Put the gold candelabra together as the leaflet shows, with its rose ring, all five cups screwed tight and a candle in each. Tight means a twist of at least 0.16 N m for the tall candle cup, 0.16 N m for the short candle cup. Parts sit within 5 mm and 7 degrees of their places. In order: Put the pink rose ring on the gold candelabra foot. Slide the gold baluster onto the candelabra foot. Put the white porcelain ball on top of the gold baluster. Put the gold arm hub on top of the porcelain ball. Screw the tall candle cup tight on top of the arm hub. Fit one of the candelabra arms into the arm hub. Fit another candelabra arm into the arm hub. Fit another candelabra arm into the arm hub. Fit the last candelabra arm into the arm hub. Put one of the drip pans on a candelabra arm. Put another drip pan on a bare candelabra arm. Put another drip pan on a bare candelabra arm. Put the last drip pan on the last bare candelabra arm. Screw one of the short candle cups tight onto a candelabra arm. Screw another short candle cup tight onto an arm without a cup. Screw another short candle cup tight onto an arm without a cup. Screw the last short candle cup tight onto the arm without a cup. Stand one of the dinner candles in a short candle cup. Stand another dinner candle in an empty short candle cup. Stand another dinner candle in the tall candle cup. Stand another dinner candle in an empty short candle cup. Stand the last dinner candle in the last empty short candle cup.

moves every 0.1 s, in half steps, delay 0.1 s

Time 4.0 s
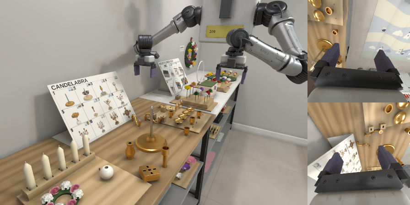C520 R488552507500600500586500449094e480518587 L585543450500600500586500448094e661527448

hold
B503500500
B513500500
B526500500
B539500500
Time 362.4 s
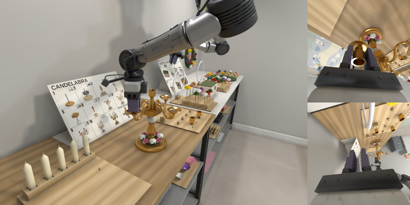C520 R533542579470582451585500448014e627514611 L482563411501600501507499600042e547481377

hold
hold
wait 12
L500500500500488500500
L500500500500464500500
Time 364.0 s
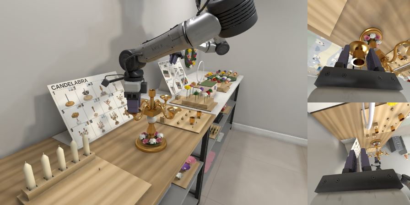C520 R533542579470582451585500448014e627514611 L482563411501600501505499600046e547481377

L500500500500444498500
L500500500498436498500
L500500500498434498500
L500500502498434500500
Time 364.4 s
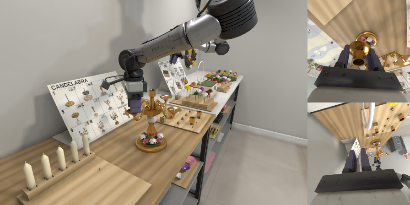C520 R533542579470582451585500448014e627514611 L482563411502600501463499593046e548483377

L500500500500434500500
L500500500500434500500
L500500498498436498500
L500500500498436498500
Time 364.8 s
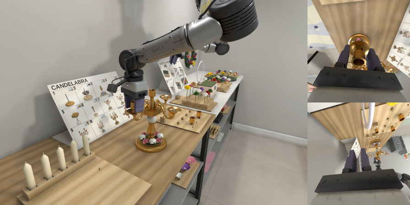C520 R533542579470582451585500448014e627514611 L482563411501600501425500567046e549484378

L500500500498434498500
L500500500500434500500
L500500500500434500500
L500500500500436498500
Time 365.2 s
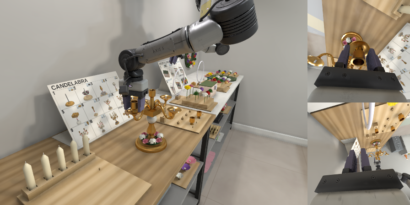C520 R533542579470582451585500448014e627514611 L482563411501600502403501526046e550486378

L500500500498436498500
L500500500498434498500
L500500500498434500500
L502502500498434500500
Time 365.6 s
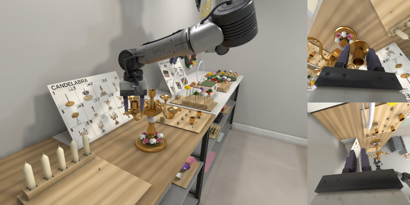C520 R533542579470582451585500448014e627514611 L482563411502600502402502480046e551488379

L500500500500436500500
L500500502500434498500
L500500500500434498500
L500500500498434498500
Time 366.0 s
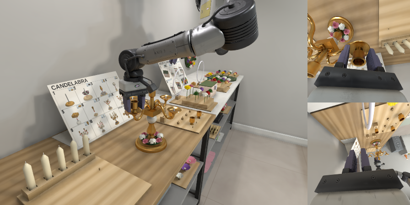C520 R533542579470582451585500448014e627514611 L482563411502600502422503438046e552490380

L498500500498436500500
L500500500498436500500
L500500500500434498500
L500500500500434498500
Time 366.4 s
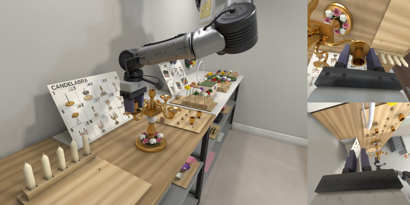C520 R533542579470582451585500448014e627514611 L482563411502600502458503409046e553492381

L498500500500434500500
L500500500498448500500
L500500500500472500500
L500500500500492500500
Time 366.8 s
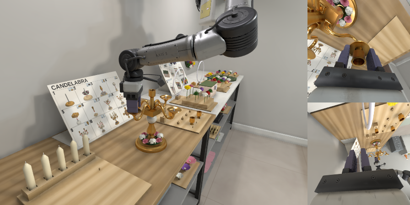C520 R533542579470582451585500448014e627514611 L482563411501600502492502400046e555494382

L500500500
hold
L500500500500500500500
hold
hold
L500500500500500500496
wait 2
L500500500500500500496
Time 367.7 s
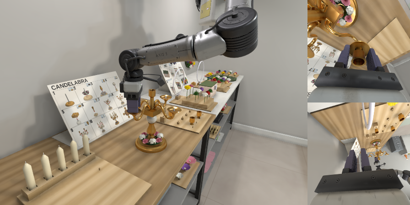C520 R533542579470582451585500448014e627514611 L482563411501600502493502400042e555494382

L500500500500500500496
L500500500500500500496
L500500500500500500496
L500500500500500500496
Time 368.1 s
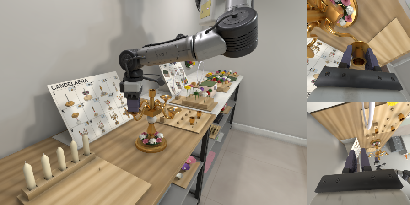C520 R533542579470582451585500448014e627514611 L482563411501600502493502400034e555494382

L500500500500500500496
L500500500500500500496
hold
L500500500500500500496
L500500500500500500496
hold
hold
L500500500500500500505
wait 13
L500500500500516500500
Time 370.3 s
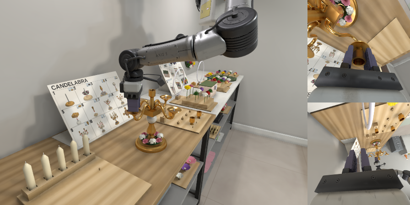C520 R533542579470582451585500448014e627514611 L482563411501600502493502400030e555494382

L500500502500546500500
L500500500502572500500
L500500500502582500500
L500500500502584500500
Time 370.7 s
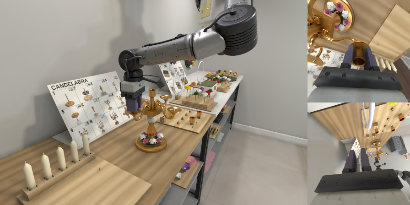C520 R533542579470582451585500448014e627514611 L482563411502600502452502412030e553492381

L500500502502584502500
L502498502502586500500
L502498500502586500500
L502500500502584500500
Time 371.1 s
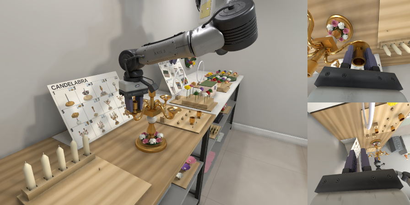C520 R533542579470582451585500448014e627514611 L482563411501600501411502455030e551489380

L500500502502584500500
L500500502502584500500
L500500502502584500500
L502500500502584500500
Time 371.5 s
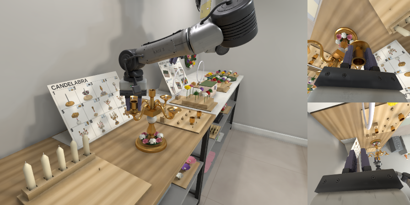C520 R533542579470582451585500448014e627514611 L482563411501600501401501513030e550487379

L502500500502584500500
L502500500502586500500
L500500500500586500500
L500500500500584500500
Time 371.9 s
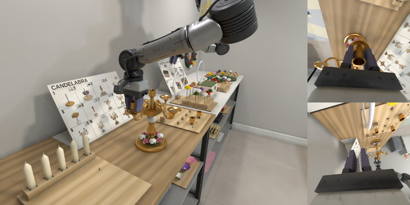C520 R533542579470582451585500448014e627514611 L482563411501600501426500567030e549484378

L502500500502584502500
L502500500502584502500
L502500500502584502500
L500500502502584500500
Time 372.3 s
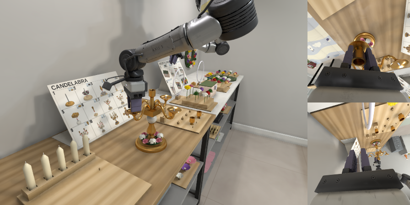C520 R533542579470582451585500448014e627514611 L482563411501600501475499597030e548482377

L500500502502570500500
L500500500502540500500
L502500500
hold
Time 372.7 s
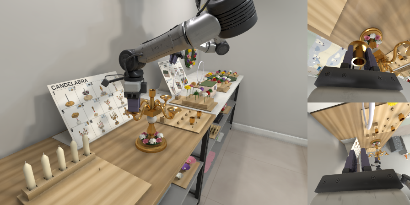C520 R533542579470582451585500448014e627514611 L482563411501600501508499600030e547482377

hold
L500500500500500500516
hold
hold
hold
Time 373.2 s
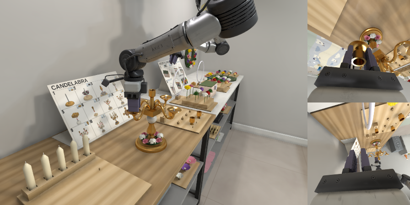C520 R533542579470582451585500448014e627514611 L482563411501600501508499600040e547481377

hold
hold
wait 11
L500500500500488500500
L500500500500464500500
